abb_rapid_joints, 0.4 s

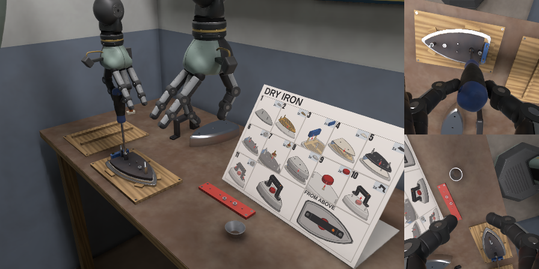R joints 125 63 -133 134 -72 4 1, 380 -311 304, 0 0 -100, -91 43 0, 36, tips 0 -28 145, 23 102 130, 0 26 146, -23 102 129. L joints 102 20 -119 109 -63 3 83, 461 76 236, 0 0 -100, 7 100 0, 25, tips 0 22 144, 23 -88 140, 0 -20 146, -23 -86 142. Torso joints 900. Base. Camera -101 -686 550, 70 57 -43, 63 -78 -1
T_ROB_R: MoveAbsJ [125.2,63.4,-132.5,134.0,-72.2,3.5,0.7], vmax, fine, tool0;
T_ROB_R: g_MoveTo 35.9;
T_ROB_R: Set_thumb [0.0,-27.6,144.8];
T_ROB_R: Set_index [23.0,101.9,129.8];
T_ROB_R: Set_middle [0.0,26.1,146.5];
T_ROB_R: Set_ring [-23.0,102.0,129.4];
T_ROB_L: MoveAbsJ [102.4,19.5,-118.6,109.1,-63.2,3.3,83.3], vmax, fine, tool0;
T_ROB_L: g_MoveTo 25.0;
T_ROB_L: Set_thumb [0.0,22.4,144.0];
T_ROB_L: Set_index [23.0,-88.5,140.4];
T_ROB_L: Set_middle [0.0,-20.3,145.5];
T_ROB_L: Set_ring [-23.0,-85.7,141.9];
Set_torso [899.7];
Set_base [0.0,0.0,0.0];

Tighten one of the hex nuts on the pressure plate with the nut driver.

T_ROB_R: g_MoveTo 36.5;
T_ROB_R: Set_thumb [0.0,-28.1,145.2];
T_ROB_R: Set_index [23.0,102.5,129.4];
T_ROB_R: Set_middle [0.0,26.2,146.4];
T_ROB_R: Set_ring [-23.0,102.8,128.6];
T_ROB_L: MoveAbsJ [107.5,16.4,-125.4,109.5,-56.3,6.4,33.9], vmax, fine, tool0;
T_ROB_L: g_MoveTo 10.1;
T_ROB_L: Set_thumb [0.0,-5.0,132.0];
T_ROB_L: Set_index [23.0,-88.5,140.3];
T_ROB_L: Set_middle [0.0,19.1,124.3];
T_ROB_L: Set_ring [-23.0,-80.7,144.1];
Set_base [0.0,-0.1,0.0];
